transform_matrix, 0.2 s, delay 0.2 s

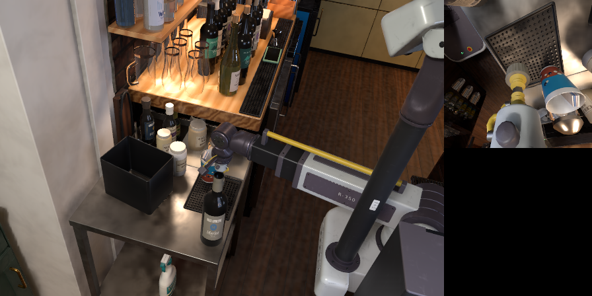R 196 570 127, 1 0 -100, 18 98 0, 0. Camera -696 399 1046, 75 15 -65, 27 -96 9
matrix: -0.984 0.177 0.005 0.196 0.177 0.984 0.002 0.570 -0.005 0.003 -1.000 0.127; gripper: 0.000

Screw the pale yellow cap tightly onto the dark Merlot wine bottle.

matrix: -0.949 -0.314 -0.004 0.177 -0.314 0.949 0.002 0.566 0.003 0.003 -1.000 0.243
